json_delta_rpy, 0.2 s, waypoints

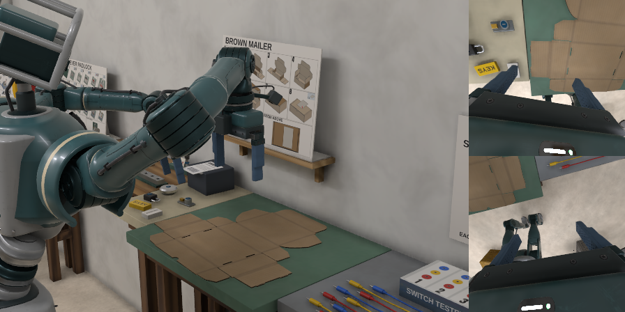R 321 -325 341, 0 0 -100, 0 -100 0, 110. L 503 197 151, 14 -12 -98, -23 -97 8, 110. Base. Camera -481 -1338 768, 59 75 -30, 78 -62 -2

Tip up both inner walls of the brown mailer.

{"right": {"position": {"x": 0.0, "y": 0.0, "z": -0.5}}, "left": {"position": {"x": -16.3, "y": 14.4, "z": 1.9}, "rotation": {"roll": 1.4, "pitch": 5.2, "yaw": 5.3}}, "base": {"forward": -0.1, "left": 0.0, "turn_left": 0.0}}
